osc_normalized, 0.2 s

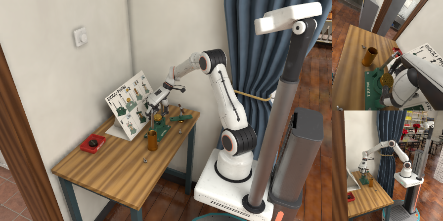R 580 -254 958, -1 3 -100, 59 81 1, 26, tips 23 35 156, 23 101 160, 9 64 89, -14 61 79, -31 60 72. Base. Camera -30 911 1889, 36 -75 -55, -90 -43 0

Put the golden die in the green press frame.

[0.001, 0.006, -0.030, 0.026, 0.013, 0.000, 0.85, 0.000, 0.000, 0.000, 0.000, 0.000, 0.000, 0.000, 0.000, 0.000, 0.000, 0.000, 0.000, 0.000, 0.000, 0.000, 0.000, 0.000, 0.000]
